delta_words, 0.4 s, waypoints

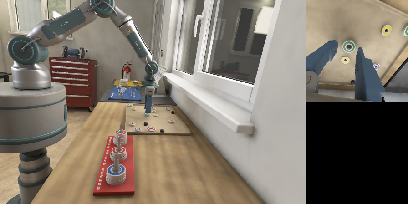R -7 309 959, -2 99 11, -13 -11 99, 51. Base. Camera 1156, 2 27 96, 100 -9 0

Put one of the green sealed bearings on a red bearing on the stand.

R left 2 down 29 near 2 close 5 B500500500
